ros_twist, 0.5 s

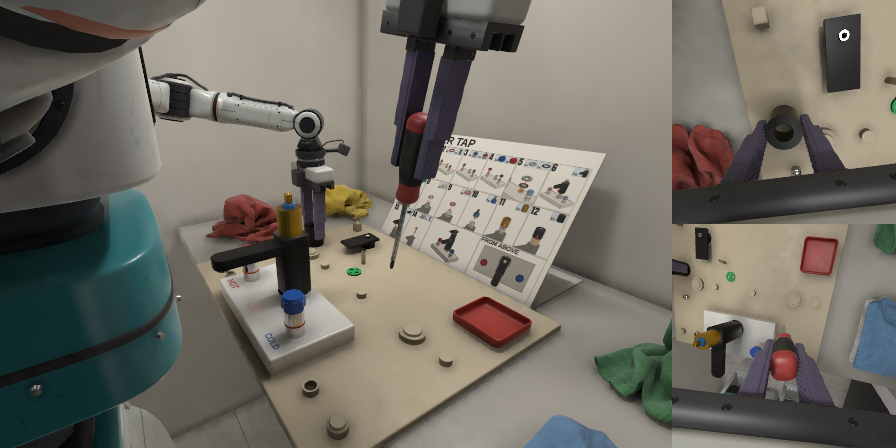R 395 -112 303, 0 21 -98, 0 -98 -21, 29. L 494 326 47, 0 0 -100, 0 -100 0, 47. Base. Camera 117 -397 382, 49 79 -36, 85 -53 -2

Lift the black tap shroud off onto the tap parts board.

right_twist: {linear: {x: 0.000, y: 0.000, z: 0.000}, angular: {x: 0.00, y: 0.00, z: 0.00}}
right_gripper: {position: 0.000}
left_twist: {linear: {x: 0.000, y: 0.000, z: 0.003}, angular: {x: 0.00, y: 0.00, z: 0.00}}
left_gripper: {position: 0.062}
cmd_vel: {linear: {x: 0.000, y: 0.000}, angular: {z: 0.000}}
